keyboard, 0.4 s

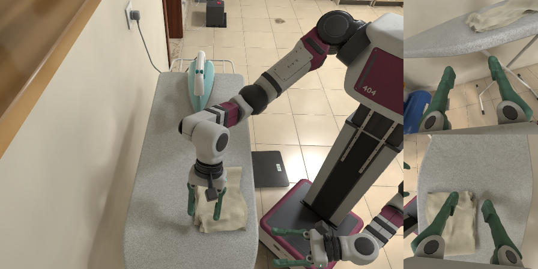R 6 677 342, -8 92 -38, -98 0 20, 50. L 207 789 290, -96 26 12, 12 -1 99, 70. Camera 1642, 0 75 67, 100 0 0

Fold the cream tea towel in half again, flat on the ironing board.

R> r1 i1
